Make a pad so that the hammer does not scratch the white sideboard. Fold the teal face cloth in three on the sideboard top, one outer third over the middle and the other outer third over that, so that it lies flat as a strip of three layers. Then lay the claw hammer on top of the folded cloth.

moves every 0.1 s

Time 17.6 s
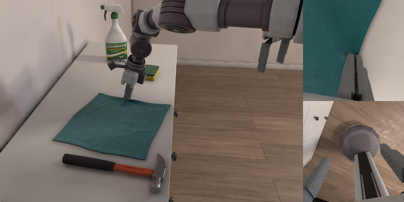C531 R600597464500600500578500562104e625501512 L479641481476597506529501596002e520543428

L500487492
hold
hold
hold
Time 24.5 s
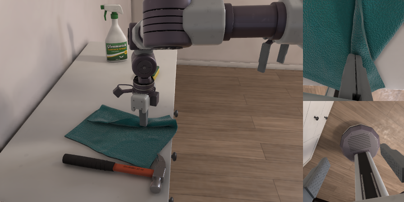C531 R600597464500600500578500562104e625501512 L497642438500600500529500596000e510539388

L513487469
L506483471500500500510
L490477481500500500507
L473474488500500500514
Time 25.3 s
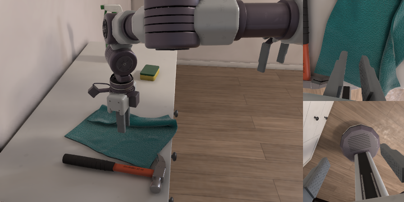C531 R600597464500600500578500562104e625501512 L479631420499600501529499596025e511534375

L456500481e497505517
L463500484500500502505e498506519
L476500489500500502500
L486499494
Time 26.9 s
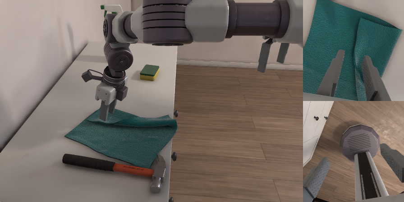C531 R600597464500600500578500562104e626501512 L466632444476596512543499590034e510536386

L508498545504507510500
L507498537503506508500
L506498525503504505500
L504499513502502503500
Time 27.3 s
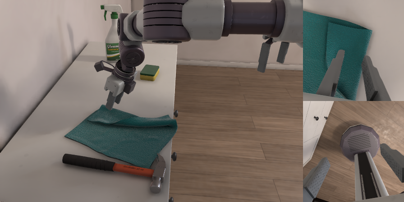C531 R600597464500600500578500562104e625501512 L468632457468593518549500587034e510537393

L502499505
Le500498506
hold
L502498500
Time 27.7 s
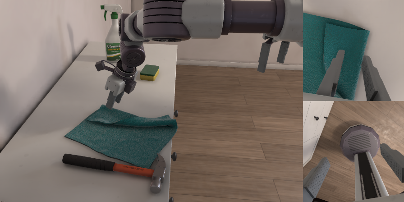C531 R600597464500600500578500562104e625501512 L468632458467593519550500587034e510537394

L501500500
L496505499
L491512499
L488517499
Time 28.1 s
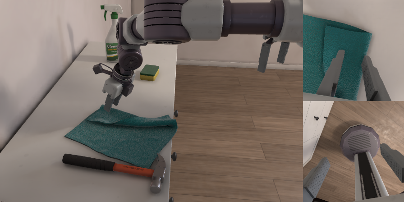C531 R600597464500600500578500562104e625501512 L466636458468593519550500587034e510539395

L488518499
L492514499
L497510499
L501505500
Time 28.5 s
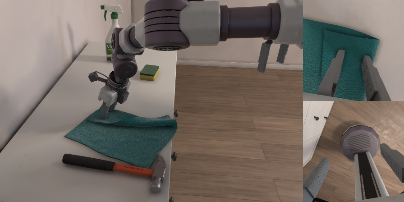C531 R600597464500600500578500562104e625501512 L462642458468593519550500587034e511543398

L501502500
L499501500500498500500
L496501500500497500500
L491500500500496500500
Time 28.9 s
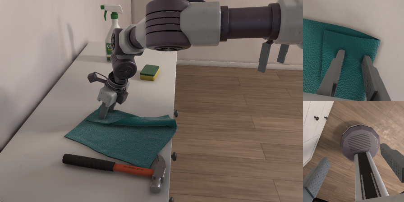C531 R600597464500600500578500562104e625501512 L462643458467593518548500588034e511544399

L487500499500495500500
L486500499500494500500
L485500500500493501500
L485500500500493501500
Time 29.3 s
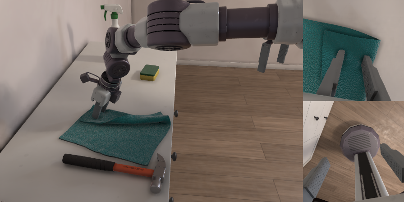C531 R600597464500600500578500562104e625501512 L455643459465593515540500592034e512545404

L485500500500493500500
L485500499500493500500
L486500500500494500500
L490500500499495501500
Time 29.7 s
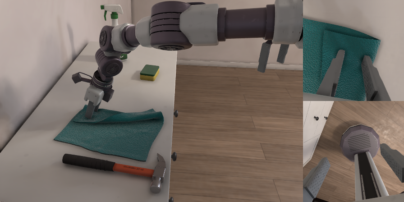C531 R600597464500600500578500562104e625501512 L448643459465593512531499595034e514548411

L493500499499496501500
L497500499
hold
hold
hold
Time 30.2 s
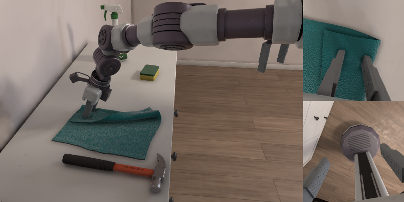C531 R600597464500600500578500562104e625501512 L446643459464593511529500596034e515549415

L506491498
L510481497
L518472497500500499500
L527471500500499497500
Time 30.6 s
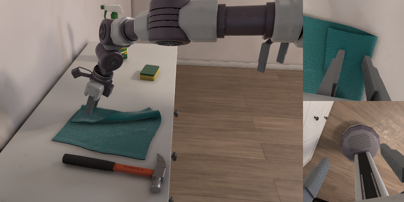C531 R600598464500600500578500562104e625501512 L450636458464593511529500596034e513543408

L541479506498499493500
L552490513497498490500
L558498517497498488500
L560499518497498487500e504496519
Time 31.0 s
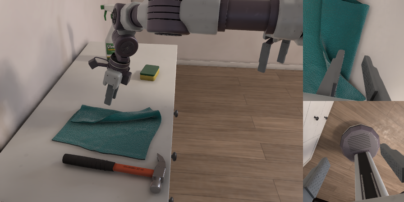C531 R600597464500600500578500562104e626501512 L469631463475597507527500596034e512538407

L561499517496498486500e506496523
L560499517496498487500
L555500515496498488500
Re500500501 L546497514498498490500e506495520
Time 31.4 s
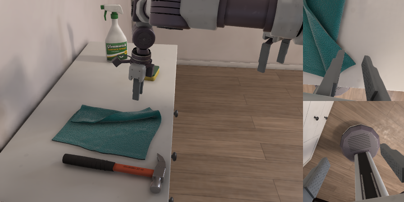C531 R600597464500600500578500562104e626501512 L492631469492600502524500597034e514537415

L533499508498499492500e505496516
L519499504e503498510
L510499502
L504499501500500499500
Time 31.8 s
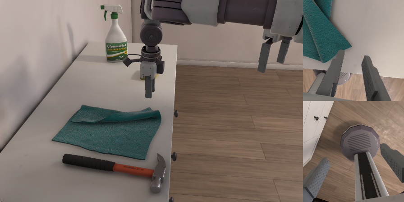C531 R600598464500600500578500562104e625501512 L501631472499600500523500597034e515535418

hold
hold
L501505495500498500500
L500512489499496500503
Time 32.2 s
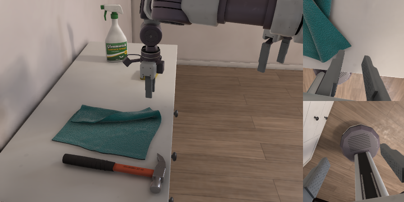C531 R600597464500600500578500562104e626501512 L501632471500600500522500597034e515536418

L499518484499494500500
L499520483499494500500
L499520484500494500500
L500517487500495500500
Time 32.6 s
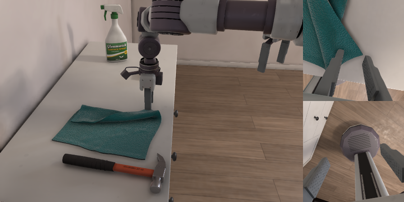C531 R600597464500600500578500562104e626501512 L500640465500600499514501599037e514541414

L501512492
L501507496
L501504499
L501503499
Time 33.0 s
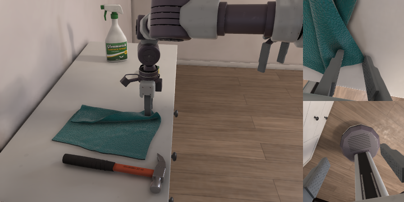C531 R600597464500600500578500562104e626501512 L500644463500600499511501599037e514544412

hold
hold
L501494500501499500500
L502488503501499500497
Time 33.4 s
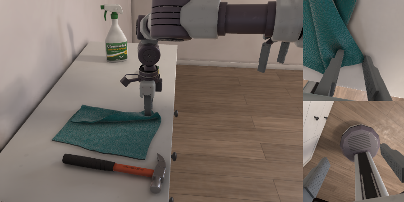C531 R600597464500600500578500562104e626501512 L500643463500600499511501599037e514543412

L503488512501500500500
L504493520
L504501519
L503507514
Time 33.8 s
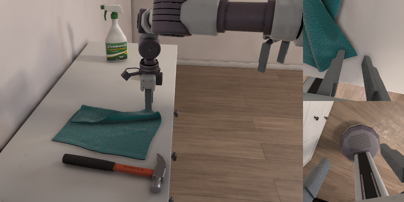C531 R600597464500600500578500562104e626501512 L501641469500600500511500599034e515543417

L502509507
L501507502
L501504500
L501502499
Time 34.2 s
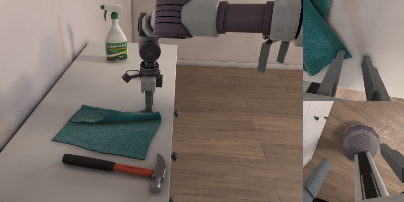C531 R600597464500600500578500562104e625501512 L501644471500600500511500599034e516545420

L502502499
hold
hold
L502501499501500500500
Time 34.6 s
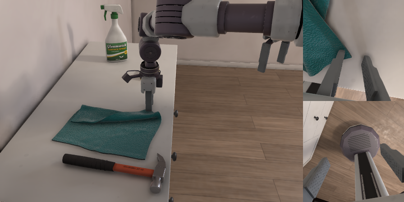C531 R600597464500600500578500562104e626501512 L501645471500600499511501599034e516545420

hold
hold
L501503497500500500489
L501504494500500500477
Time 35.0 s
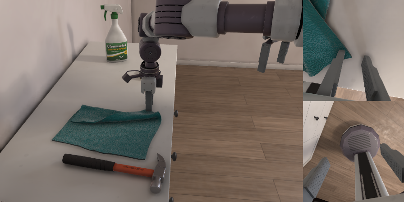C531 R600597464500600500578500562104e626501512 L501645471500600500511500599032e516545419

L501504492
L501504492500500500474
L501504493
L501503493
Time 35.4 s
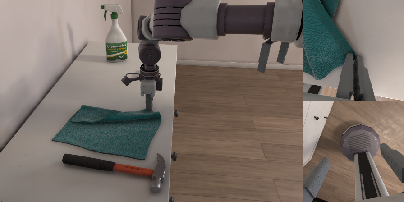C531 R600597464500600500578500562104e626501512 L500646468500600500511500599002e515545417

hold
L502501497
L502495497
L501487497
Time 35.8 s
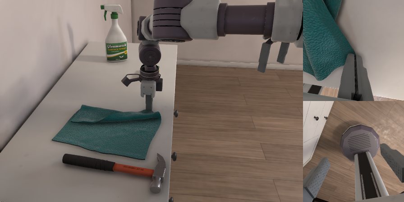C531 R600597464500600500578500562104e626501512 L500646467500600500511500599001e515545415

L501481494
L502480492
L503487494
L502495497
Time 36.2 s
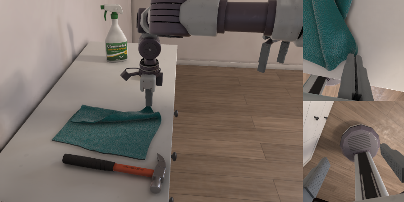C531 R600597464500600500578500562104e626501512 L500639464500600500511500599001e513541412

hold
hold
hold
hold
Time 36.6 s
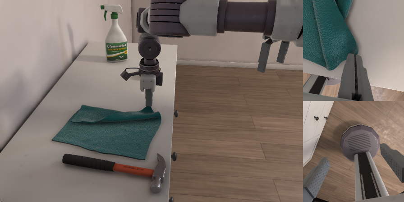C531 R600597464500600500578500562104e626501512 L500639464500600500511500599001e513541412

L502491493500498500500
L502485486500496500500
L502482479501494500500e494488478
Re500501502 L503483473500492500500e495485475
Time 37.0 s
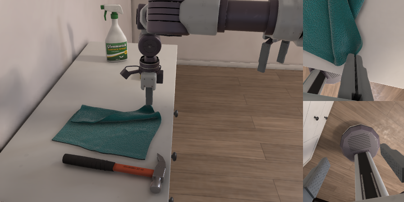C531 R600597464500600500578500562104e626501512 L501634460500600500506500600001e512538406

L503488469500491500500e495486472
L504495467500490499500e497495471
L504501467500489499500e498501471
L503504468500489500500
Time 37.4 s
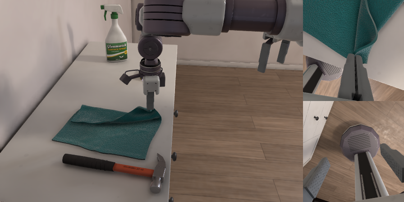C531 R600597464500600500578500562104e625501512 L501632446500600501491499600001e510535392

L503509472500491500500
L503515475499493500500
L502519479499495500500
L502520480500495500500
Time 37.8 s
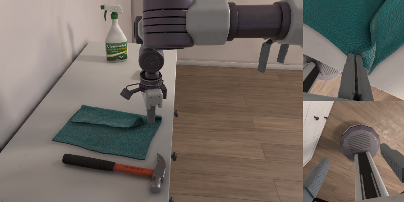C531 R600597464500600500578500562104e626501512 L502638435500600500481500598001e510538383

L502515486500496500500
L502509490
L502504496500499500500
hold
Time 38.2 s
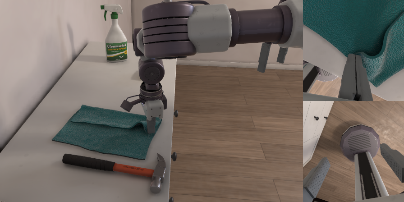C531 R600597464500600500578500562104e626501512 L502643431500600500477500597000e510541380

L501499500
hold
hold
L502490499
L501481498500501500500
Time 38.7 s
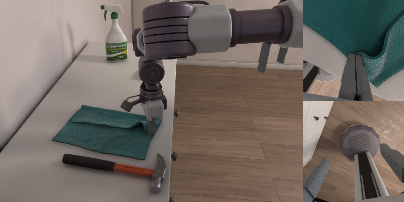C531 R600597464500600500578500562104e626501512 L502642431501600500476500597000e510540379

L496477500500506501500
L490479502500511501500
L485486504500515500500
L482494505500517500500
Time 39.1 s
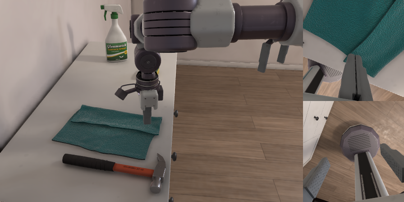C531 R600597464500600500578500562104e626501512 L498634432500600501490499600000e510536379

L481498505499518500500
L481498505500518500500
L482497505500517500500
L483497504500516501500
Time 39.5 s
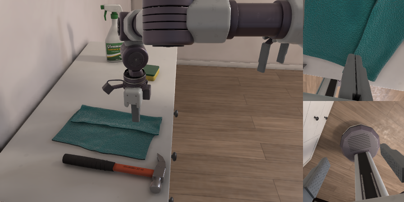C531 R600597464500600500578500562104e626501512 L489634434501600500516500599000e510536384

L487498504500513501500
L493499502500508501500
L497499500
L500498500500501500500
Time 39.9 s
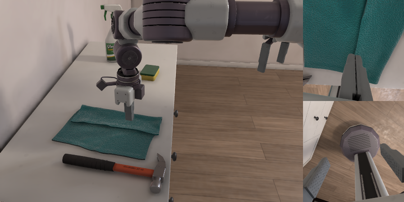C531 R600597464500600500578500562104e626501512 L485633435500600500529500596000e510535387

hold
hold
L495499494500500501510
L488499487500500502514
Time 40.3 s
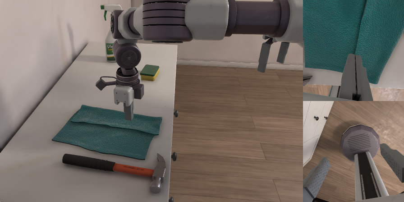C531 R600597464500600500578500562104e626501512 L484633434500600500529500596001e510535386

L479498478501499502500
L472497473501499502518
L467497469501499503500e501497492
L466497468501500504513
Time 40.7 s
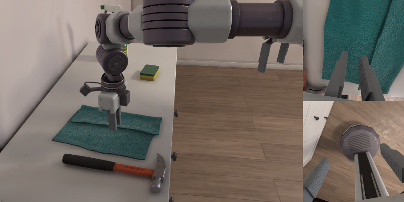C531 R600597464500600500578500562104e626501512 L472633424497600501528500596025e510535381

L469497471
L475497477500500503504
L483498485
L492498491
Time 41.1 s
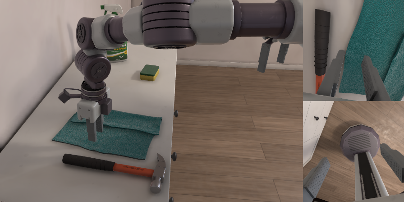C531 R600597464500600500578500562104e626501512 L461632414494600502528500596034e510535379

L498498496
hold
hold
L502499500
L501501500
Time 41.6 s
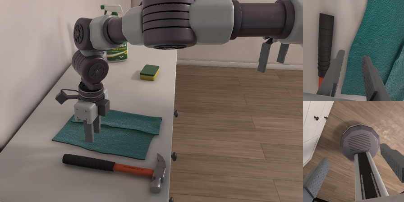C531 R600597464500600500578500562104e626501512 L460632413493600502528500596034e510535379

L500508498
L498516497
L496522496
L496524497
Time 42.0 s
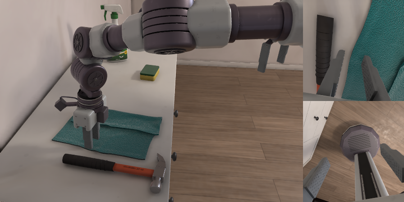C531 R600597464500600500578500562104e626501512 L458638413493600502528500596034e510539382

L498518497
L500510499501499501500
L502505500
L502503499
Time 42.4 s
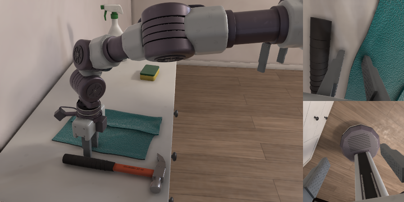C531 R600597464500600500578500562104e626501512 L457644412493600502527500596034e510543383

hold
hold
hold
L502502499499500500489
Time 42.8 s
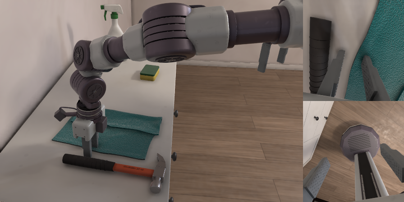C531 R600597464500600500578500562104e626501512 L457644412493600503527499596033e510543383

L502504499499500500478
hold
L501504498499500500473
L501504497
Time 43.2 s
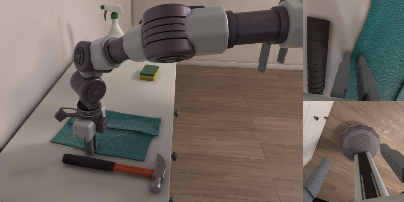C531 R600597464500600500578500562104e626501512 L457645413493600503528499596010e510544384

L502503498
hold
L502501498
L502496498
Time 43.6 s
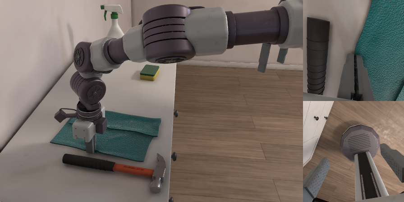C531 R600597464500600500578500562104e625501512 L457646412493600503528500596002e510544385

L503489500
L504483504
L505482508
L504488506
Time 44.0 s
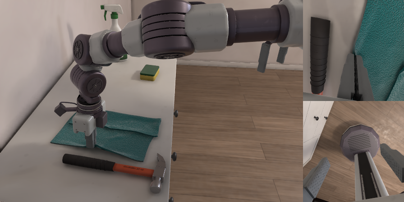C531 R600597464500600500578500562104e626501512 L458641414493600502528500596002e510541383

L503494503
hold
hold
hold
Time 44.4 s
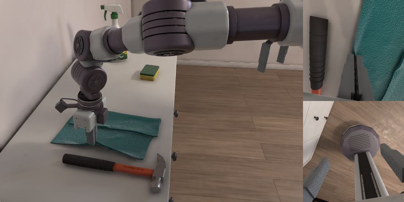C531 R600597464500600500578500562104e626501512 L458639415493600502528500596002e510540384

hold
L504493507
L506486515
L508482523
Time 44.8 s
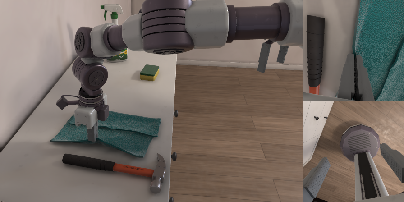C531 R600597464500600500578500562104e626501512 L459637418493600502528500596002e510539384

L509482527
L510487531500501500500
L511493532
L511497533
